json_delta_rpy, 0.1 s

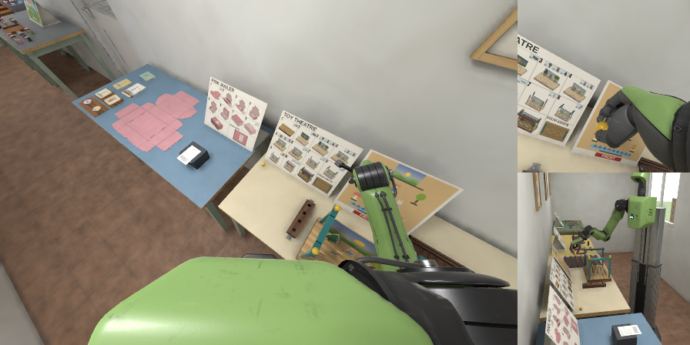R 443 -350 1087, 7 -3 -100, 70 -71 7, 13, tips 15 33 124, 24 60 125, 5 62 125, -10 43 56. Base. Camera 118 2 1664, 51 2 -86, 3 -100 0

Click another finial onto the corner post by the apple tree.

{"arm": {"grip": 0.00}, "base": {"forward": 0.0, "left": 0.0, "turn_left": -3.5}}
